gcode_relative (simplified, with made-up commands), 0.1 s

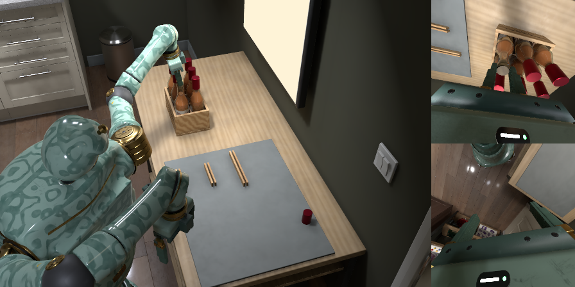R 346 45 1180, 0 0 -100, 0 100 0, 110. L -89 738 1080, 13 12 -98, -71 70 -1, 26. Base. Camera 763 -486 2161, -35 63 -69, 88 48 -1

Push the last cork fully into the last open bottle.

T2 G91 G1 X0.0 Y0.0 Z0.0 A0.0 B0.0 C0.0 S46.3
